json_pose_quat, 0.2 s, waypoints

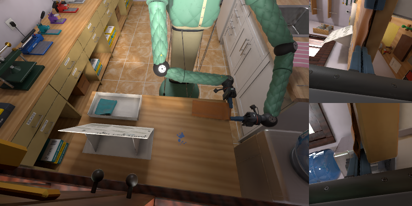R 618 301 9, 99 1 -10, -10 0 -99, 2. L 707 297 8, 0 -100 -10, 0 10 -100, 2. Base. Camera 1157 -110 868, -52 -11 -85, -12 99 -5
{"right": {"position": [0.618, 0.301, 0.009], "rotation": [0.477, -0.526, 0.523, -0.471], "gripper": 0.002}, "left": {"position": [0.707, 0.297, 0.008], "rotation": [0.001, -0.001, -0.741, 0.672], "gripper": 0.002}, "base": [0.000, 0.000, 0.000]}

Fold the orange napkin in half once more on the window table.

{"right": {"position": [0.618, 0.297, 0.015], "rotation": [0.497, -0.502, 0.547, -0.449], "gripper": 0.000}, "left": {"position": [0.708, 0.295, 0.018], "rotation": [0.001, 0.000, -0.763, 0.646], "gripper": 0.000}}
